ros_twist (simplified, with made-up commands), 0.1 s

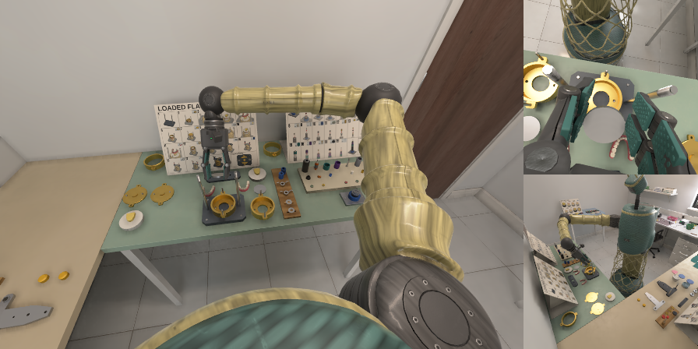R 623 -198 951, -42 28 -86, 54 84 0, 50. Base. Head -33 44. Camera 118 -46 1433, 60 -40 -70, -55 -83 0

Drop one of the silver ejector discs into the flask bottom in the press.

twist: {linear: {x: -0.097, y: 0.041, z: -0.176}, angular: {x: 0.19, y: 0.29, z: 0.31}}
gripper: {position: 0.046}
cmd_vel: {linear: {x: 0.000, y: 0.000}, angular: {z: 0.00}}
head: {pan: 0.00, tilt: 0.00}
